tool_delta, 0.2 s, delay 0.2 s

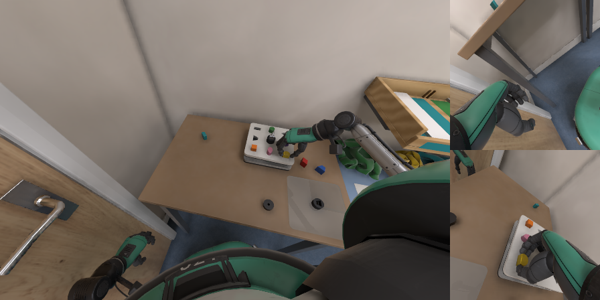R 259 474 367, 0 100 1, -91 -1 41, 24, tips 15 27 124, 24 65 125, 6 67 125, -10 43 56, -22 42 51. L -289 707 61, -1 100 0, -21 -1 -98, 40, tips 15 -19 125, 21 -74 125, 4 -74 125, -12 -75 122, -27 -77 109. Base. Camera 1352, 1 78 63, 100 -2 0

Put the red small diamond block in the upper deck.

R498496476500500513511t500494500i500505500m500506500r500499505l500498504 L500500500t501500499i500500500m500499500r500500500l500500500 B500500500
